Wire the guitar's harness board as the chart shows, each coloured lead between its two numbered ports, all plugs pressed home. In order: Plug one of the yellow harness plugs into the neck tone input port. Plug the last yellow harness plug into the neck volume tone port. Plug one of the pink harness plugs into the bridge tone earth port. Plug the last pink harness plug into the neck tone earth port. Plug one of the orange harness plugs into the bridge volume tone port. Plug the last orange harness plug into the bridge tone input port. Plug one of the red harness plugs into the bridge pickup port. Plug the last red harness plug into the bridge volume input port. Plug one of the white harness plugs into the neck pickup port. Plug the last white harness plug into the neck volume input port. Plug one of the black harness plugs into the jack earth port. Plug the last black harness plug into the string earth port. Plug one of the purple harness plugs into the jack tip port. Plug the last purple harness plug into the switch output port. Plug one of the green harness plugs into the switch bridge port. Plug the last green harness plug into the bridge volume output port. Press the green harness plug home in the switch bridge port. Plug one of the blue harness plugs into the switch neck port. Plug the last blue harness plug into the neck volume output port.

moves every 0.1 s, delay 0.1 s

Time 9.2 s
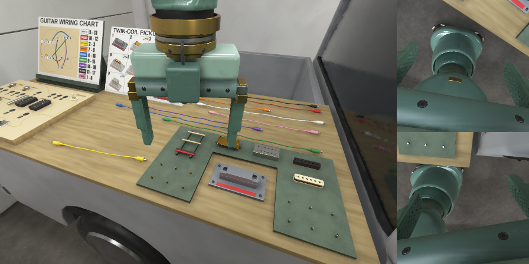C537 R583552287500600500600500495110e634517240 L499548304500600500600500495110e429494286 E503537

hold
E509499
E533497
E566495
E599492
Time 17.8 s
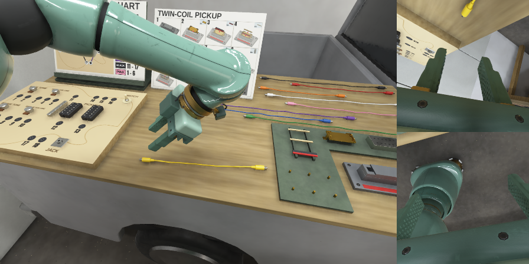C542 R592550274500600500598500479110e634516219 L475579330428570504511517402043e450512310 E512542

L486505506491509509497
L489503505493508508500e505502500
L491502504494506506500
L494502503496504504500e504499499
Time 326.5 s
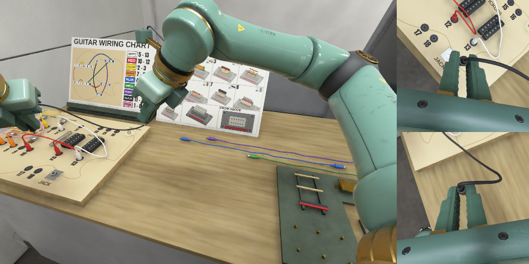C534 R472555343448582525543500590010e570530337 L410559341478582553593500537011e403527243 E462534

B521544465
R500499499 B522545463
B523547461
B524548461
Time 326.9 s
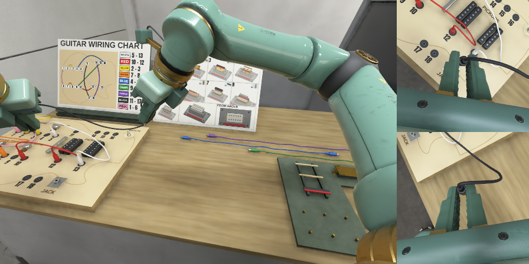C534 R472555343448582525543500590010e570530337 L410559341479582553593500537011e403527243 E462534

B525550459
B525551459
B525551459
B525551457
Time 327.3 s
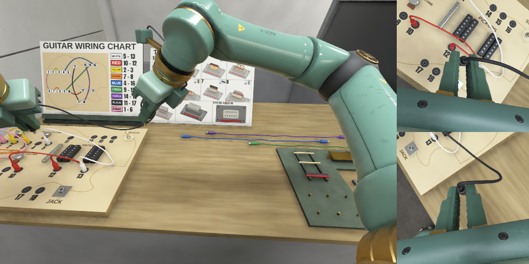C534 R472555343448582525543500590010e570530337 L410559341479582553593500538011e404527243 E462534

B526552457
B526553457
B526552457
B526551458
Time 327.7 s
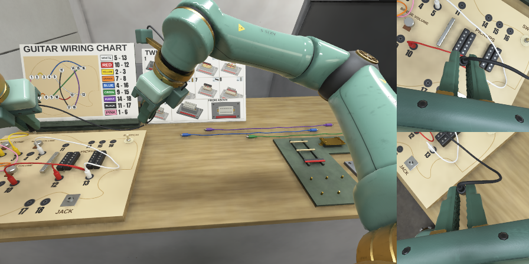C534 R472555343448582525543500590010e570530336 L410559341479582553593500537011e403527242 E462534

B526552458
B525552457
B524550459
B524549460
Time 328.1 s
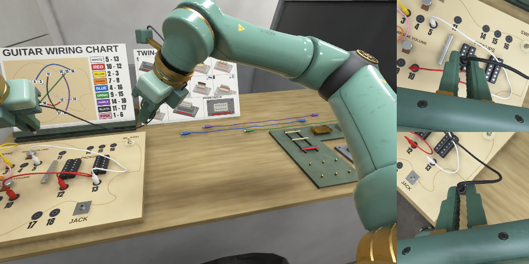C534 R472556343448582525543500590010e570530336 L410559341479582553593500537011e404527243 E462534

B524547461
B523546462
B521544464
B521543465
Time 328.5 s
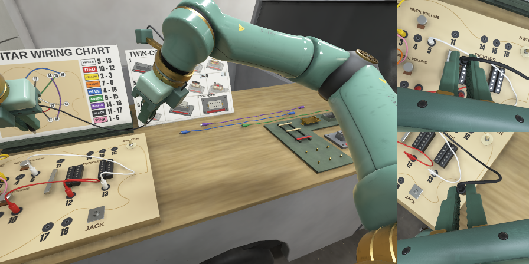C534 R472556343448582525543500590010e570530336 L410559341479582553593500537011e404527242 E462534

B520541467
B518538469
B517535471
B516533473
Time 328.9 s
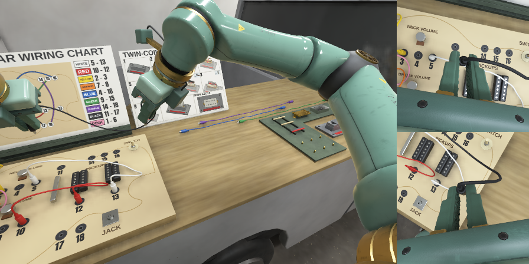C534 R472556343449582525543500590010e570530336 L410559341479582553593500537011e404527242 E462534

B515531475
B513528477
B512525480
B510522483
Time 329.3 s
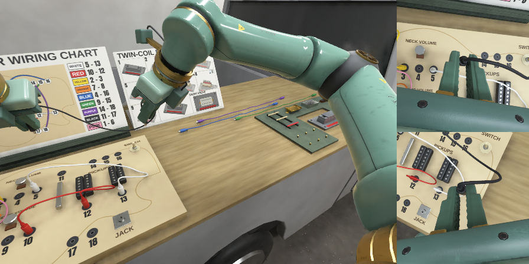C534 R472556343449582525543500590010e570530336 L410559341479582553593500537011e404527242 E462534

B508519485
B507515487
B506512490
B504509493
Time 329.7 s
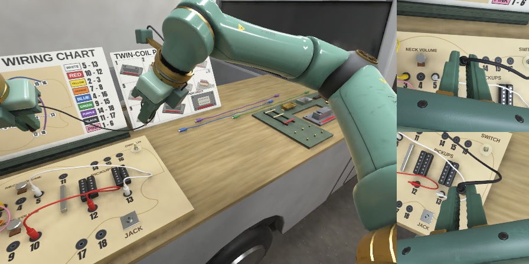C534 R472555343449582525543499590010e570530337 L410559341479582553593500537011e404527243 E462534

B502505496
hold
hold
hold
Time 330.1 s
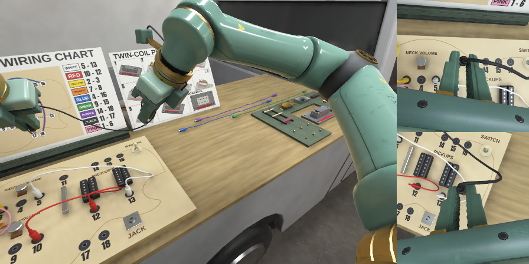C534 R472555343449582525543500590010e570530337 L410559341479582553593500537011e404527243 E462534

hold
hold
hold
E503501
E521504
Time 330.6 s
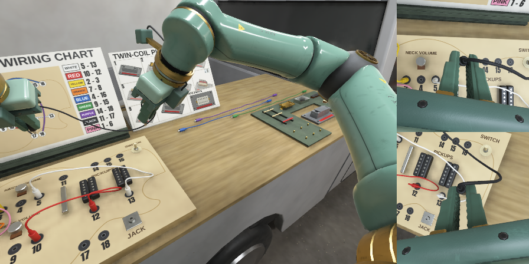C534 R472556343448582525543500590010e570530336 L410559341479582553593500537011e403527242 E462534

E552509
E585515
E609520
E614521
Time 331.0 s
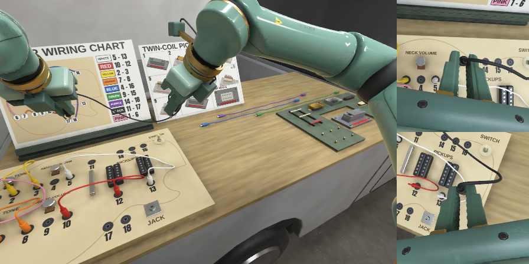C536 R493555347454582534558500581010e588530323 L431558355488582556598500521011e408527259 E472536

E600519
E569513
hold
hold
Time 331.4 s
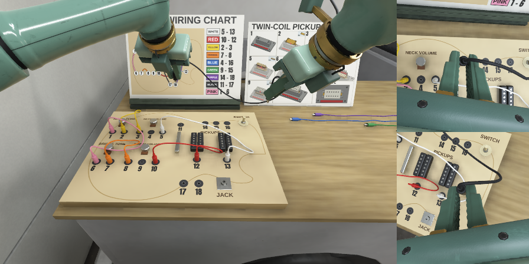C540 R545553340472582550587500549010e621528278 L492557374513582556597500477011e430525297 E497540

hold
hold
hold
hold
L500502499
